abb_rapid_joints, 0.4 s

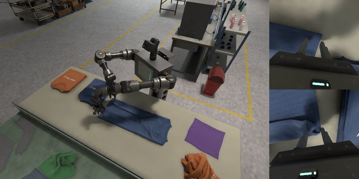R joints 103 14 -117 112 -64 3 -24, 457 -112 866, 0 0 -100, 50 -87 0, 45. L joints 94 -22 -145 30 -56 49 6, 652 -8 857, 0 0 -100, 49 -87 0, 41. Torso joints 697. Base. Camera 854 812 2016, -41 -56 -72, -81 58 2
T_ROB_R: MoveAbsJ [103.0,13.7,-116.7,111.9,-63.7,3.3,-23.8], vmax, fine, tool0;
T_ROB_R: g_MoveTo 44.5;
T_ROB_L: MoveAbsJ [93.7,-22.4,-145.3,30.4,-55.8,48.5,6.5], vmax, fine, tool0;
T_ROB_L: g_MoveTo 40.8;
Set_torso [697.1];
Set_base [0.0,0.0,0.0];

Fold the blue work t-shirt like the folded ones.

T_ROB_R: MoveAbsJ [101.5,14.2,-116.9,111.3,-62.7,2.0,-24.7], vmax, fine, tool0;
T_ROB_L: MoveAbsJ [92.9,-22.3,-145.4,30.2,-55.4,47.9,6.6], vmax, fine, tool0;
T_ROB_L: g_MoveTo 50.8;
